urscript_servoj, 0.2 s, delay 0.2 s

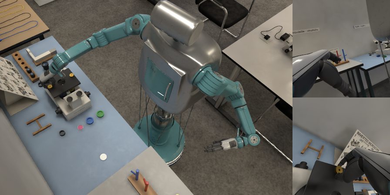R joints 32 45 -23 75 27 -61 37, 551 -474 178, 1 -1 -100, 90 -44 1, 11, tips 10 28 125, 18 63 126, 6 45 69. L joints -46 4 59 82 123 -94 -88, 45 399 150, 46 -58 -67, -83 -1 -55, 96, tips 15 12 123, 21 -106 124, 4 -106 125. Torso joints 422. Base. Camera 735 543 1471, -39 -39 -84, -77 64 6
servoj([0.5561, 0.7804, -0.4064, 1.3159, 0.4792, -1.0572, 0.6452]) # right
rq_move(226) # right
set_thumb([0.010, 0.028, 0.125]) # right
set_index([0.018, 0.063, 0.126]) # right
set_middle([0.006, 0.045, 0.069]) # right
servoj([-0.8080, 0.0707, 1.0294, 1.4280, 2.1552, -1.6365, -1.5321]) # left
rq_move(0) # left
set_thumb([0.015, 0.012, 0.123]) # left
set_index([0.021, -0.106, 0.124]) # left
set_middle([0.004, -0.106, 0.125]) # left
set_torso([0.422])
set_base([0.000, 0.000, 0.0000])

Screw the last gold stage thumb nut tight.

servoj([0.5564, 0.7803, -0.4066, 1.3168, 0.4786, -1.0591, 0.6464]) # right
rq_move(214) # right
set_thumb([0.014, 0.024, 0.125]) # right
set_index([0.015, 0.068, 0.126]) # right
set_middle([0.006, 0.045, 0.068]) # right
set_base([0.000, 0.000, 0.0001])
